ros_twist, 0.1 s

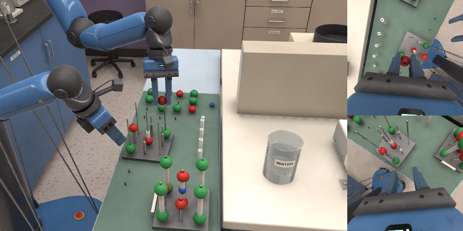R 456 -160 142, 31 34 -89, 73 -68 0, 41. L 558 -29 183, 5 -20 -98, -97 -26 0, 26. Base. Camera 752 -860 714, -16 81 -57, 98 18 -2

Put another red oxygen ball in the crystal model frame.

right_twist: {linear: {x: -0.008, y: -0.026, z: -0.112}, angular: {x: 0.08, y: -0.08, z: -0.08}}
right_gripper: {position: 0.041}
left_twist: {linear: {x: -0.004, y: -0.028, z: -0.147}, angular: {x: 0.00, y: 0.00, z: 0.00}}
left_gripper: {position: 0.017}
cmd_vel: {linear: {x: 0.000, y: 0.000}, angular: {z: 0.00}}
